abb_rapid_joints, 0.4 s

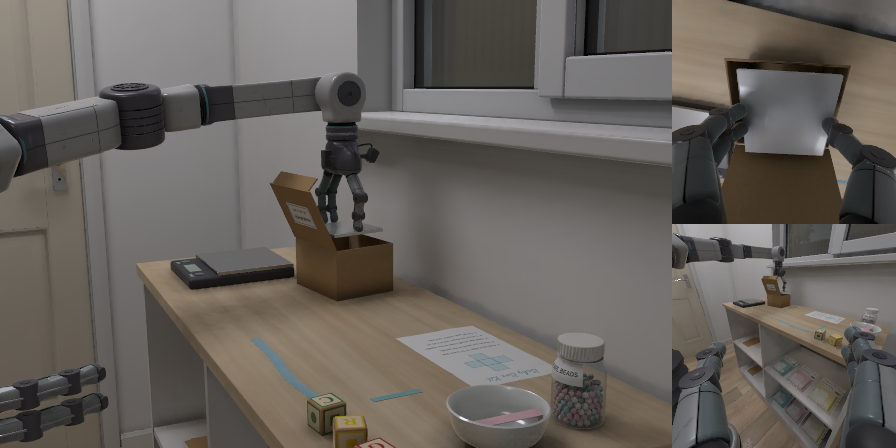R joints 25 37 -13 128 112 -62 38, 485 -46 152, 0 100 -7, 100 0 7, 126, tips 0 -75 146, 12 74 147, -12 74 147. L joints -29 102 36 37 -80 94 -82, 441 828 133, 0 0 -100, 80 -60 0, 83, tips 0 52 146, 12 -48 147, -12 -48 147. Torso joints 190. Camera 934 -486 388, -35 92 -19, 93 36 -1
T_ROB_R: MoveAbsJ [25.1,37.3,-13.0,128.1,112.0,-61.5,37.7], vmax, fine, tool0;
T_ROB_R: g_MoveTo 126.1;
T_ROB_R: Set_thumb [0.0,-74.9,145.6];
T_ROB_R: Set_index [11.5,73.6,146.7];
T_ROB_R: Set_middle [-11.5,73.6,146.7];
T_ROB_L: MoveAbsJ [-29.0,102.1,35.6,37.0,-80.3,94.0,-82.1], vmax, fine, tool0;
T_ROB_L: g_MoveTo 82.9;
T_ROB_L: Set_thumb [0.0,51.6,145.6];
T_ROB_L: Set_index [11.5,-48.4,146.7];
T_ROB_L: Set_middle [-11.5,-48.5,146.7];
Set_torso [190.0];

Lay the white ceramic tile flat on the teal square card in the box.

T_ROB_L: MoveAbsJ [-30.3,101.3,35.1,37.9,-79.4,92.3,-81.6], vmax, fine, tool0;
T_ROB_L: g_MoveTo 68.1;
T_ROB_L: Set_thumb [0.0,30.4,144.4];
T_ROB_L: Set_index [11.5,-32.2,146.0];
T_ROB_L: Set_middle [-11.5,-32.3,146.1];
